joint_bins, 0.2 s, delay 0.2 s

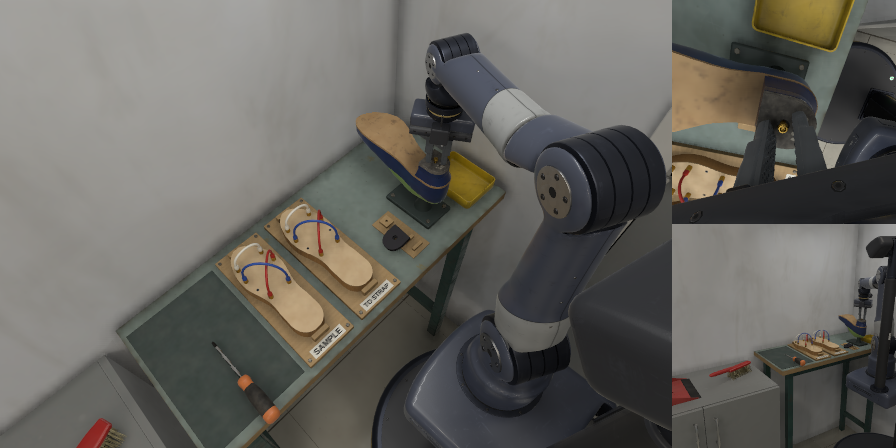R joints 29 12 87 0 81 32, 387 -179 188, 0 0 -100, -87 -49 0, 18. Torso joints 427. Base. Camera 56 363 884, 43 -35 -83, -70 -71 -7

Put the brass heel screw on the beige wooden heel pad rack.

128 128 128 128 128 128 33 128 128 128 128
